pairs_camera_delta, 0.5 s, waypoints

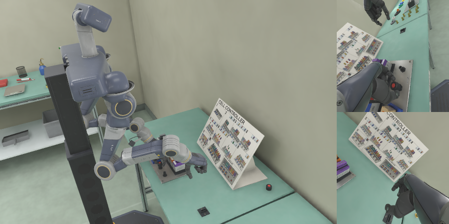R 122 270 1227, 9 87 49, 88 -30 36, 26, tips 15 19 124, 15 75 126, 6 43 74, -10 40 66, -21 39 60. L -44 269 1469, 11 86 50, -88 -14 45, 17, tips 13 -24 125, 18 -67 125, 7 -44 70, -10 -42 62, -21 -40 57. Base. Camera 986, -9 -87 -49

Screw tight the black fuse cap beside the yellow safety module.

R: position x=+0 y=+0 z=+0 thumb thumb_x=+0 thumb_y=+0 thumb_z=+0 index index_x=+0 index_y=+0 index_z=+0 middle middle_x=+0 middle_y=+0 middle_z=+0 ring ring_x=+0 ring_y=+0 ring_z=+0 little little_x=+0 little_y=+0 little_z=+0 | L: position x=+0 y=+0 z=+0 grip=-17 thumb thumb_x=+1 thumb_y=-15 thumb_z=-3 index index_x=+0 index_y=+16 index_z=-3 middle middle_x=+0 middle_y=+0 middle_z=+0 ring ring_x=+0 ring_y=+0 ring_z=+0 little little_x=+0 little_y=+0 little_z=+0 | base forward=+0 left=+0 turn_left=+0.0
